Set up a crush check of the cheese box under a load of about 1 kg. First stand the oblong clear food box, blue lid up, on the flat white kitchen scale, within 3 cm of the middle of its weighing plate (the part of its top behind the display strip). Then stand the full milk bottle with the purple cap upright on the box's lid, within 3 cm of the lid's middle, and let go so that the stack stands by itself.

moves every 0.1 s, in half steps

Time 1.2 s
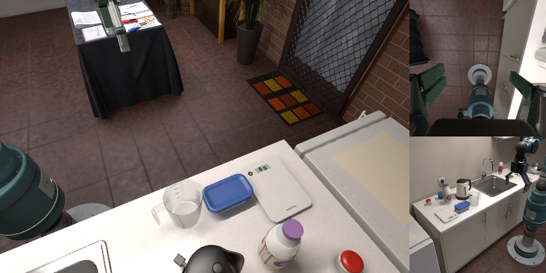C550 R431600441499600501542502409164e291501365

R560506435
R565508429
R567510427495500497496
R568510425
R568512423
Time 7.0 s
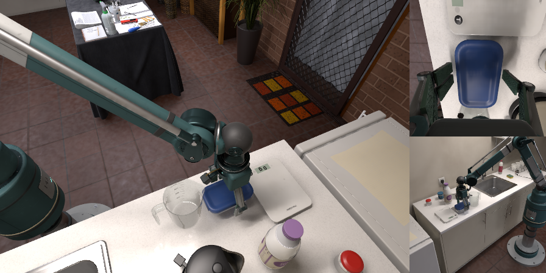C550 R522690344500600500542499409127e389531359

hold
R500500500500500500475
hold
hold
hold
R500500500500500500497
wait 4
R500500500500500500492
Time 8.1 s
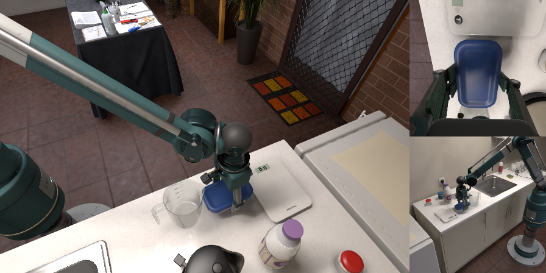C550 R522690344500600500542499409095e389531359

hold
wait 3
R500498500
R500496500
R500492500
R502486500
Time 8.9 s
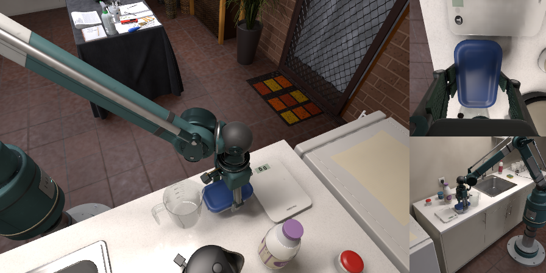C550 R522689344500600500542499409095e389531359

R502478500
R506470501
R513466501
R523464503
R534464505
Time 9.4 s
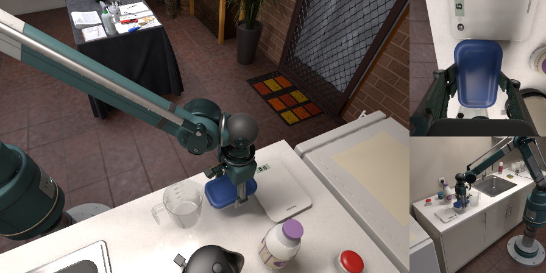C550 R525681344500600500542500409095e387529360

R546468507
R555476507
R559484508
R561488510
R561492510
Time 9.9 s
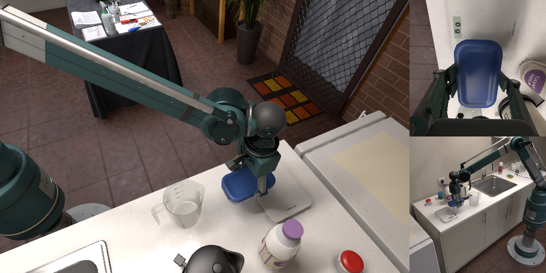C550 R540675346499600500542500409095e395536360

R561496510
R563500509
R563504507
R561506508
R557510509
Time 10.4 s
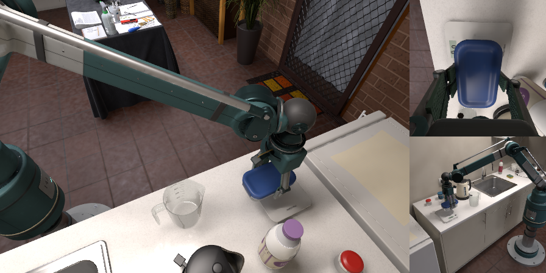C550 R557675349499600500542500409095e407546361

R550514506
R544518505
R536518505
R525520503
R515518501
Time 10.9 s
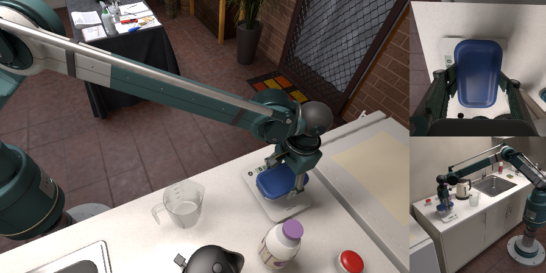C550 R568679350500600499542500409095e415556361

R506514501
R502508502
R500504500
hold
hold
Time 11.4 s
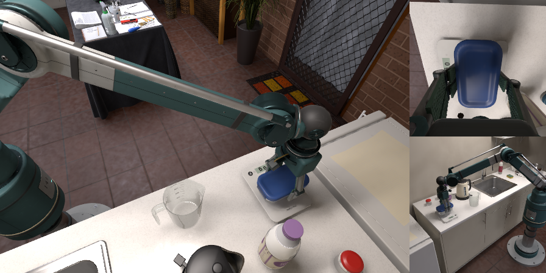C550 R569682350500600500543499409095e416557361

hold
R500500500
R500504502
R500506500
R500506500
R500506500
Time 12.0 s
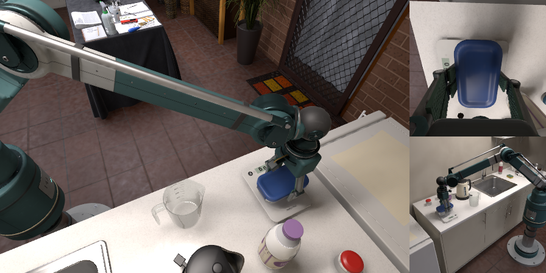C550 R569683350500600500542499409095e417557361

R500506500
R500506500
R500506500
R500506500
R500506500
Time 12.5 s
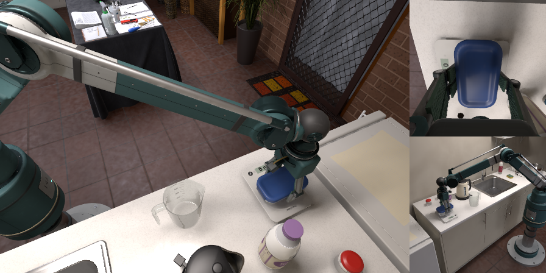C550 R569685350500600500542499409095e417558361

R500506500
R500506500
R500506500
R500500500
hold
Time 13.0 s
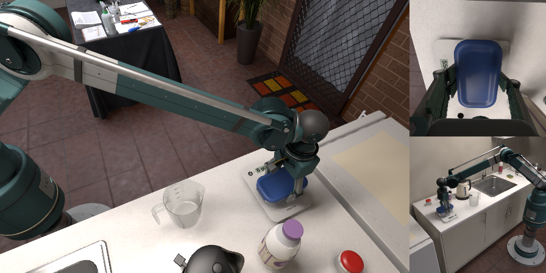C550 R569686350500600500542499409095e417558361

hold
hold
hold
hold
R500500500500500500525
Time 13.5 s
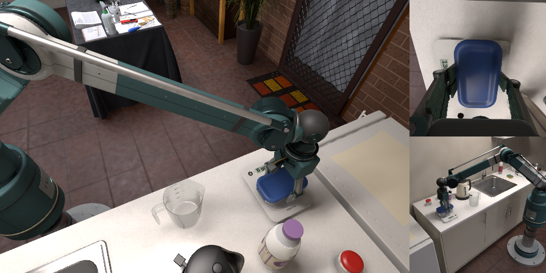C550 R569686350500600500542499409095e417558361

hold
hold
hold
hold
hold
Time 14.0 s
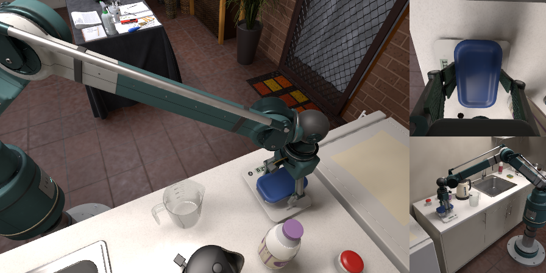C550 R569686350500600500542499409119e417558361

hold
hold
hold
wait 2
R500498500
R500492500
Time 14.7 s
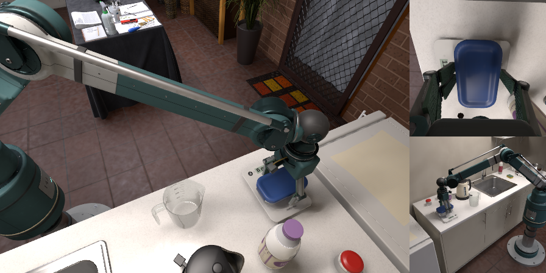C550 R569685350500600500542499409120e417558361

R500486500
R498478500
R500470500
R500456500
R500446500
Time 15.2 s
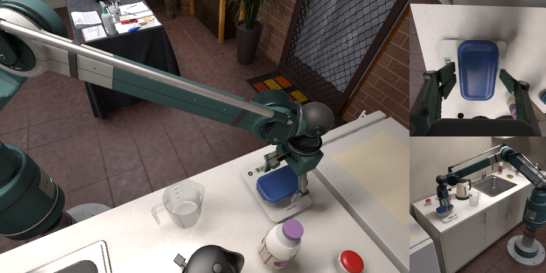C550 R569678350500600500542500409120e415556361

R500436500
R502428498
R499420496
R497416495500500500496
R496416491
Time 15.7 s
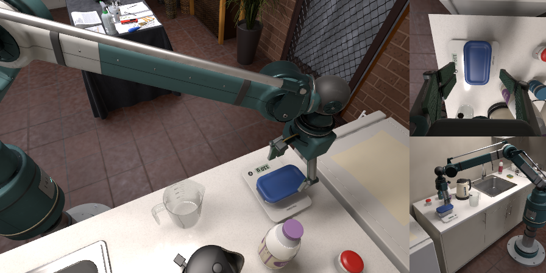C550 R569657349500600500543500409120e411551361

R495416487500502498492
R494416481
R492418473500500500495
R488424464
R485426456500500498496
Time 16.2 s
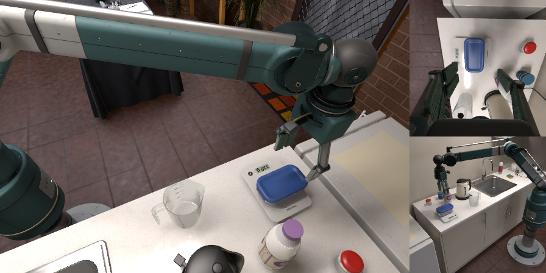C550 R566634343499600500542500409107e407546359

R483432446
R481442439500500500495
R478454431
R474464426500500500496
R474476422
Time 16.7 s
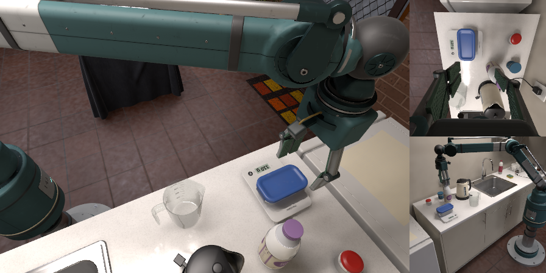C550 R561619326500600500542500409094e402542352

R475488419500500500496
R476500423
R477510429
R479520439
R484524450
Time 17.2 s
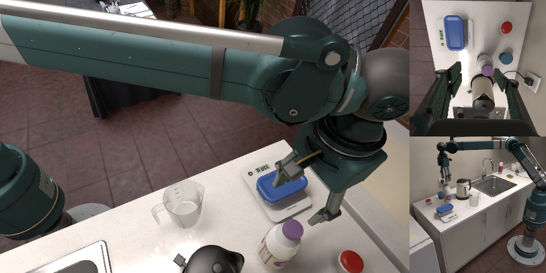C550 R554620306500600501542501409090e398540345

R488526464
R491524477498500500500
R496518489
R498514492
hold
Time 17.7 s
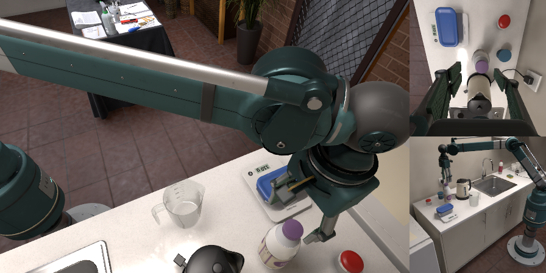C550 R552626300500600500542500409090e397539343

R500502500
hold
hold
hold
R500502498
R502504498500500500494
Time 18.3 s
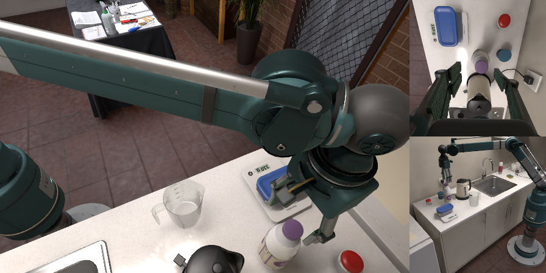C550 R552627300500600500542500409090e397540343

R505510495
R507518493500500500487
R504528489
R504532491500500500481
R504536491
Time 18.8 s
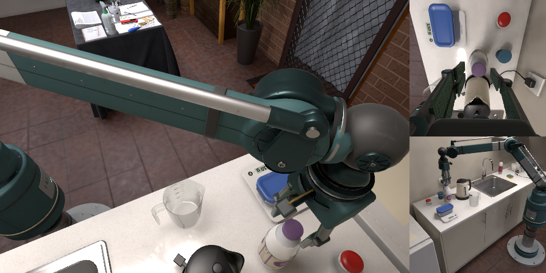C550 R554633298500600500542500409071e399542342

R503536493500500500495
R501530496
R502524500
R502514500
R500506500
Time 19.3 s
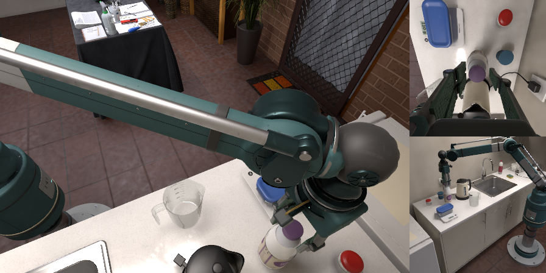C550 R554640297500600500542500409066e400543341

R500502500500500500460
R500500500500500500460
R500500500500500500460
R500500500500500500490
R500500500500500500490
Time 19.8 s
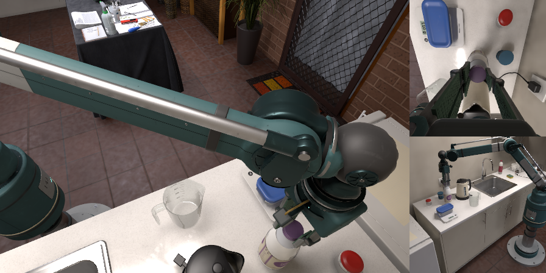C550 R554640297500600500542500409042e400543341

R500500500500500500490
hold
hold
hold
hold
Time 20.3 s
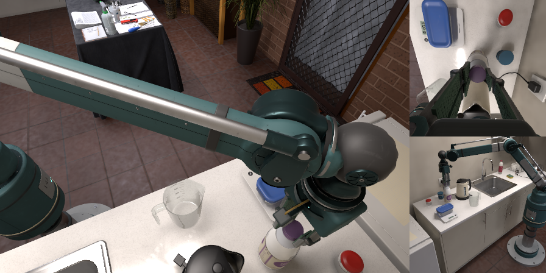C550 R554640297500600500542500409042e400543341

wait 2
R500498500
R500496500
R500494500
R500488500
R500480500
R498470500
R498464502
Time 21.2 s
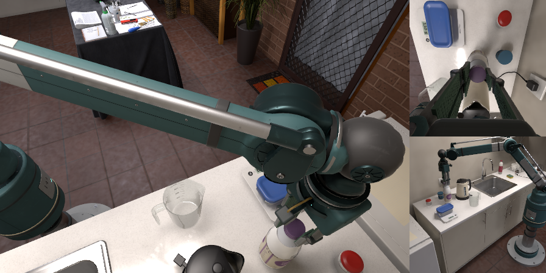C550 R554637297500600500542500409042e400543341

R500454502
R501450504
R501448506
R502446510
R503442514
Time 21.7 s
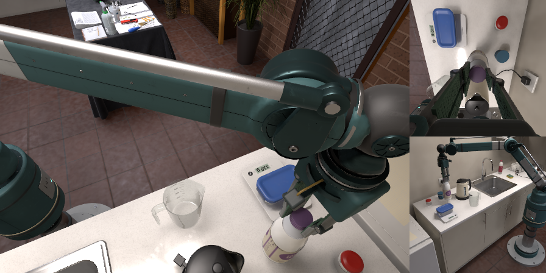C550 R555624299500600500542500409042e399542342

R504442522
R508448531
R512452540
R514458548
R515466554
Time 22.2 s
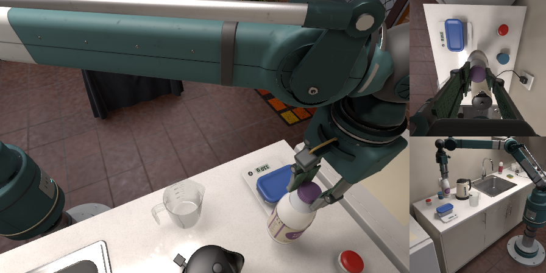C550 R558612309500600500542500409042e401542345

R514474556
R514478560
R516484560
R516488558
R516490558
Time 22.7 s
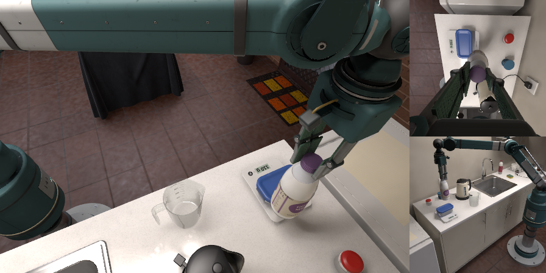C550 R563609325500600499542499409042e403544352

R514490558
R516494558
R513498554
R512502551
R512502549
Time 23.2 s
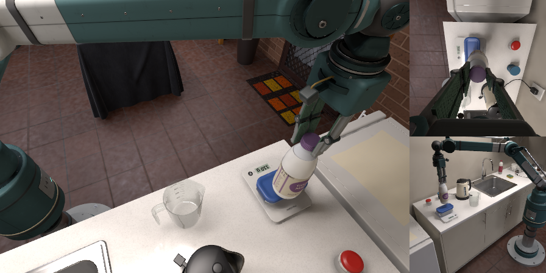C550 R567610341500600499542499409042e406546357

R510502541
R510504537
R506506531
R504508522
R501506514
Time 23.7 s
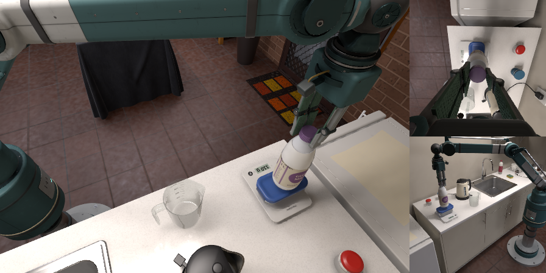C550 R569614349500600500542500409042e408547361

R502504510
R499502504
R498500502
R498496500
hold
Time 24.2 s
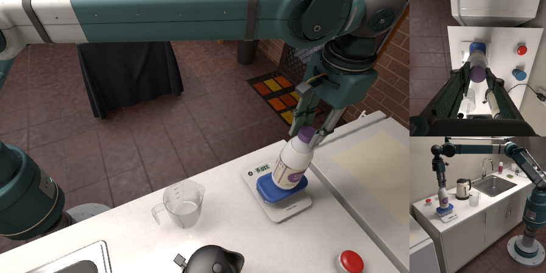C550 R569616350500600500542500409042e408547361

hold
hold
hold
hold
R500496500
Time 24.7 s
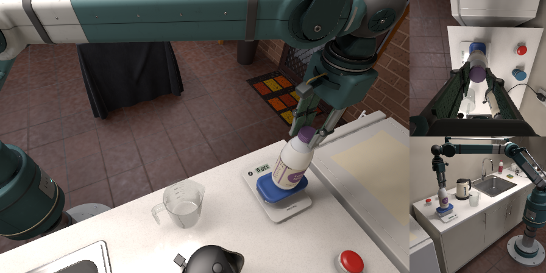C550 R569616350500600500542500409042e408547361

R500500500
R498502500
R498500500
R498500500
R500500500500500502500
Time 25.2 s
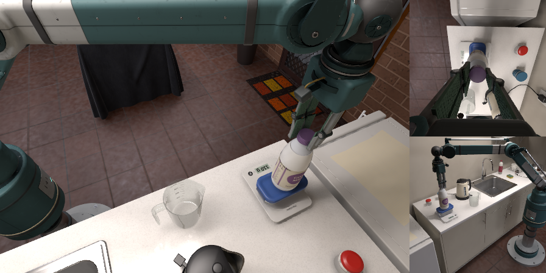C550 R569618350500600500542500409042e408547361

R500498500
R500498500
R498496500
R498496500
R498498500
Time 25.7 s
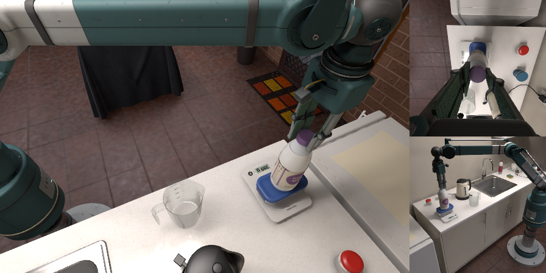C550 R569619350500600500542500409042e408548361

R500500500
R500502500
R500504500
R500494500
hold
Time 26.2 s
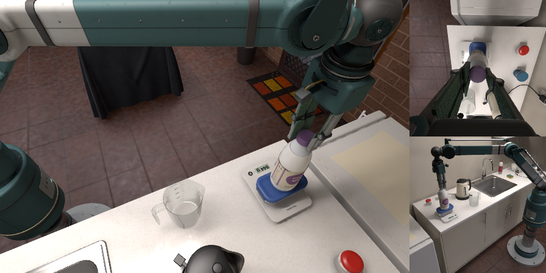C550 R569619350499600500542500409042e408548361

hold
hold
hold
hold
R498494500
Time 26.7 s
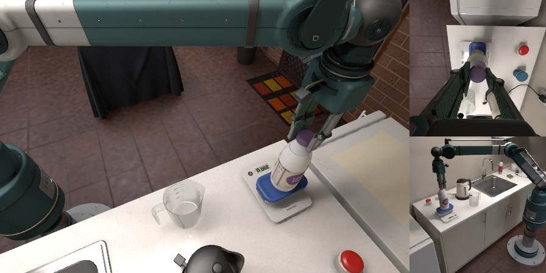C550 R569619350500600500542500409042e408548361

hold
R500496500
hold
hold
R498498502
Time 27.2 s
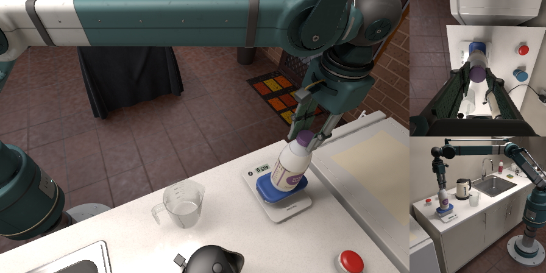C550 R569619350500600500542500409042e408548361

R498500502
hold
R500502500
hold
hold
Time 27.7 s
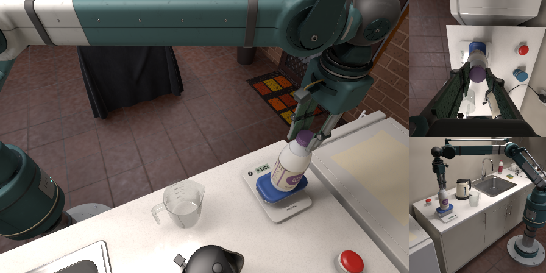C550 R569619350500600500542500409042e408547362

R500494500
R500494500500500500500
hold
hold
hold
